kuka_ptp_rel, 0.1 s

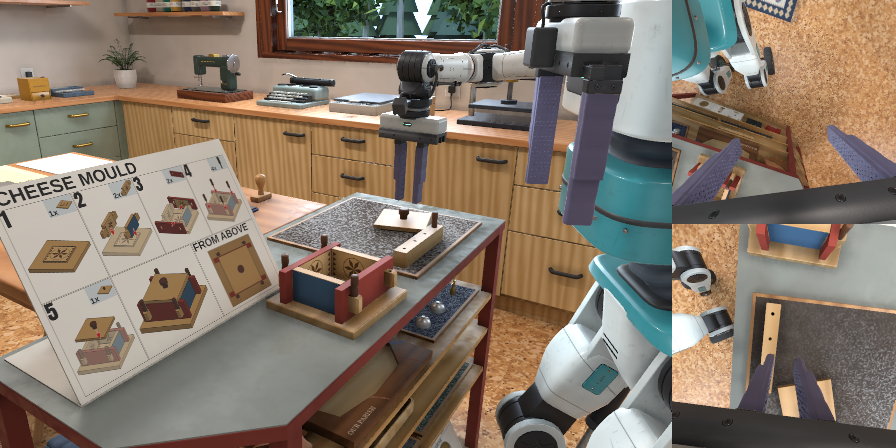R joints 74 64 -75 122 -97 93 -3, 380 -269 132, 1 0 -100, 86 -50 1, 29. L joints 113 73 -77 137 -58 108 -110, 262 271 305, 0 0 -100, 0 100 0, 128. Torso joints 339. Base. Camera 446 824 462, 7 -94 -34, -100 -8 0

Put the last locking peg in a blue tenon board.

R: PTP_REL {A1 -1.11, A2 4.70, A3 0.23, A4 2.82, A5 0.16, A6 -1.37, A7 -1.68}
